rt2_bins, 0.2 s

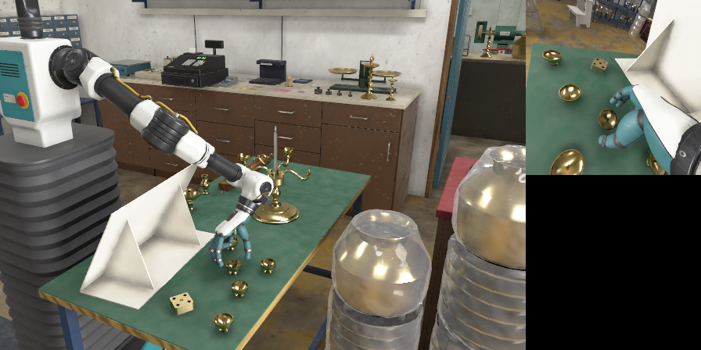R 27 -651 46, -17 -20 -97, -76 65 0, 68, tips 15 5 125, 24 88 125, 6 88 125, -10 40 66, -22 39 60. Base. Camera -917 -1232 740, 83 42 -37, 45 -89 -1

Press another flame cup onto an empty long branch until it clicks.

0 126 126 120 128 128 128 74 128 128 128 128 128 128 128 128 128 128 128 128 128 128 128 128 128 128
